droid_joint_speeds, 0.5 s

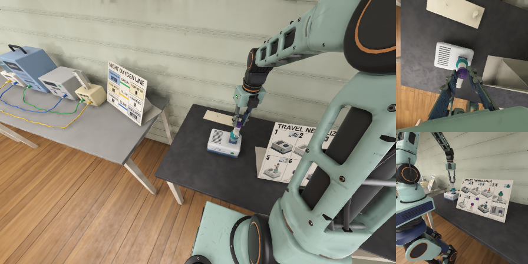R joints -6 18 10 108 -4 54 -13, 463 116 229, 0 0 -100, 52 -86 0, 29. Torso joints 379. Base. Camera -9 159 708, 58 20 -79, 32 -95 0

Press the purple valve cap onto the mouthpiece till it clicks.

[0.00, 0.02, 0.00, 0.00, 0.00, -0.02, 0.00, 1.00, -0.001, 0.000, 0.000, 0.000]
